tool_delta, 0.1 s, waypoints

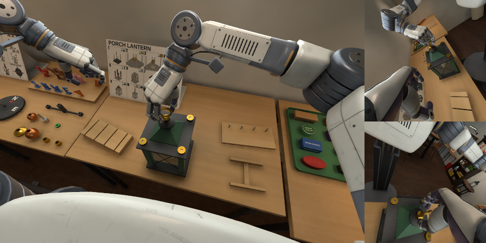R -48 376 292, 0 100 0, -72 0 -70, 32, tips 15 23 125, 24 69 126, 7 70 126, -10 40 66, -21 40 59. L -293 348 387, 0 100 0, -100 0 -1, 37, tips 15 -11 113, 15 -82 113, 6 -43 74, -10 -40 66, -22 -39 60. Base. Head 14 55. Camera 1451, 0 82 57, 100 0 0

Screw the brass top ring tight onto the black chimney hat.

R500500500500500555490t500504500i500494500m500495500r500500499l500500500 L500498500500500502501t501500500i500500500m500500499r500500500l500500500 B500500501 E503499
